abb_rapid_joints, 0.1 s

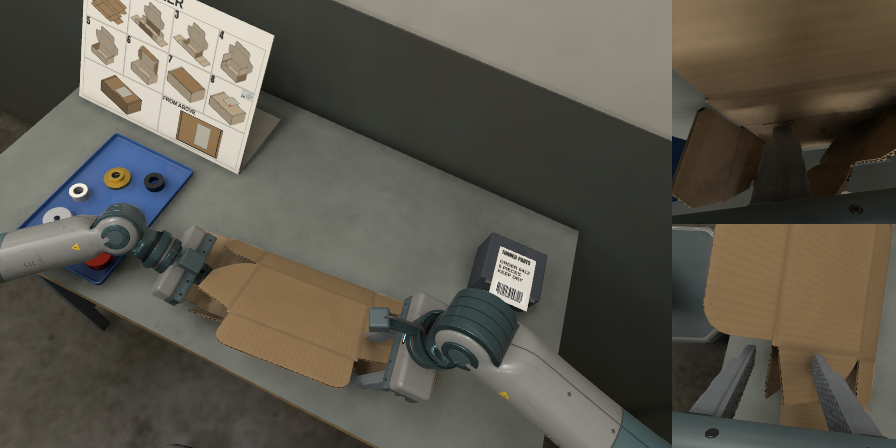R joints 74 67 -72 132 -87 82 -19, 447 -271 118, 3 26 -97, 99 -12 0, 64. L joints 47 33 -65 103 -83 50 -49, 522 -55 19, -9 -86 -50, 99 -11 0, 0. Torso joints 661. Camera 266 -156 806, 51 -2 -86, 20 -97 14
T_ROB_R: MoveAbsJ [74.4,67.2,-72.5,131.9,-87.4,82.1,-19.2], vmax, fine, tool0;
T_ROB_R: g_MoveTo 64.0;
T_ROB_L: MoveAbsJ [47.1,32.7,-64.7,103.3,-83.3,50.1,-49.1], vmax, fine, tool0;
T_ROB_L: g_MoveTo 0.0;
Set_torso [660.6];

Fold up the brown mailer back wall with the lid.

T_ROB_R: MoveAbsJ [74.0,67.2,-72.7,132.2,-87.6,81.9,-19.0], vmax, fine, tool0;
T_ROB_R: g_MoveTo 63.6;
T_ROB_L: MoveAbsJ [47.3,32.4,-66.1,102.6,-85.2,50.8,-47.9], vmax, fine, tool0;
T_ROB_L: g_MoveTo 0.2;
Set_torso [659.4];
